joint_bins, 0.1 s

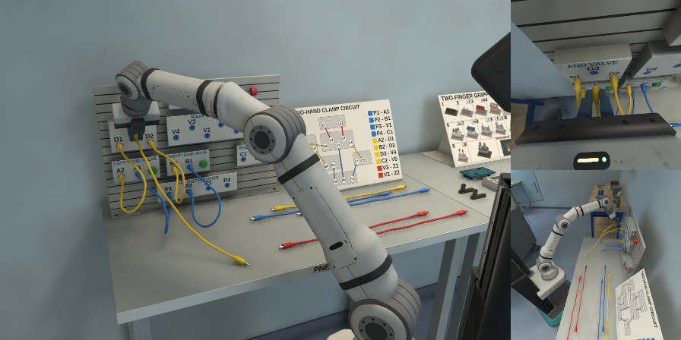R joints 18 33 53 -25 63 41, 726 -306 273, 37 -52 -77, -81 -58 0, 12. Torso joints 340. Base. Camera 149 679 606, 22 -90 -37, -97 -24 0

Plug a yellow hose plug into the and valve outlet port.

129 131 123 129 130 126 0 128 128 128 128
